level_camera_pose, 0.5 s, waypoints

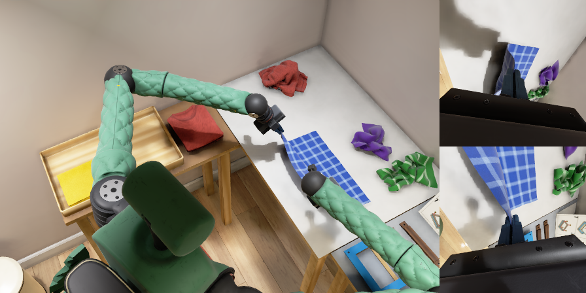R 348 1487 805, 43 88 22, 78 -48 41, 2. L 185 1484 1114, 49 87 10, 77 -48 41, 2. Base. Camera 1620, -3 82 57, 100 4 0
R587872451543588522578452541002 L546871528549587510577452541002 B500500500

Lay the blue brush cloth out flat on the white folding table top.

R574890444556577529568436536001 L534890522563576517568436536005
